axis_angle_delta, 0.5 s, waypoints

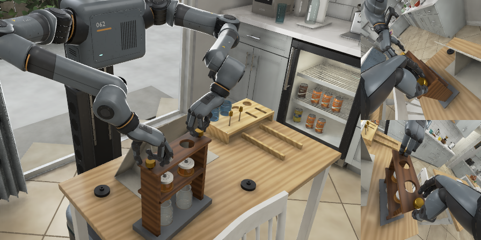R 589 -198 307, 0 0 -100, 58 82 0, 48, tips 17 14 123, 26 79 125, 6 79 125, -13 40 66. L 554 26 305, 0 0 -100, 11 99 0, 21, tips 17 -27 124, 25 -63 124, 6 -65 124, -14 -43 56. Base. Camera 1259 -703 937, -64 58 -51, 66 75 3

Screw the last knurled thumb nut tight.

right position: -0.2 0.0 0.0; rotation: 0.00 0.02 1.00 36.3; gripper: 4.8; thumb: 0.0 0.0 0.0; index: 0.0 0.0 0.0; middle: 0.0 0.0 0.0; ring: 0.0 0.0 0.0
left position: 0.1 0.0 0.0; gripper: 0.6; thumb: 0.2 -2.5 -0.8; index: 0.0 1.2 -0.4; middle: 0.0 1.5 -0.7; ring: 0.0 0.0 0.0
